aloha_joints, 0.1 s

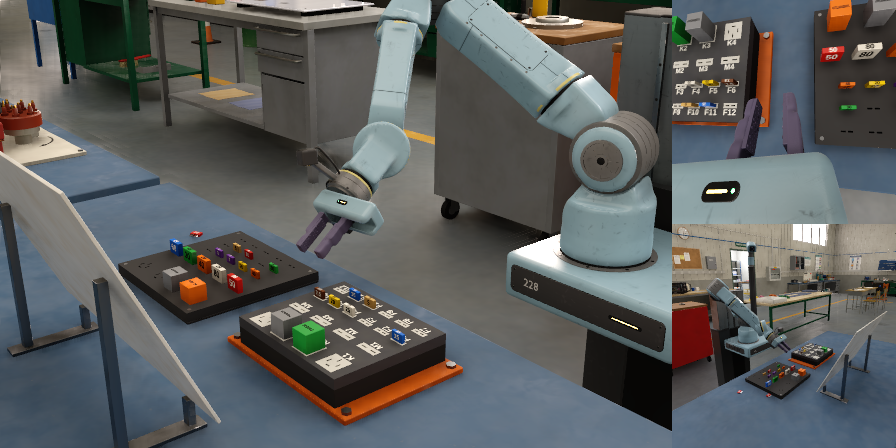R joints 72 50 61 131 12 -30 133, 558 -150 86, 83 13 -54, 15 -99 0, 26. Torso joints 509. Base. Camera 1204 792 537, -56 -75 -35, -80 60 -2
[1.265, 0.871, 1.063, 2.281, 0.208, -0.530, 2.320, 0.36, 0.509, 0.000, 0.000, 0.000]

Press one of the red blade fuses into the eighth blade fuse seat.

[1.401, 0.958, 1.092, 2.151, 0.018, -0.268, 2.195, 0.36, 0.509, 0.000, 0.000, 0.000]
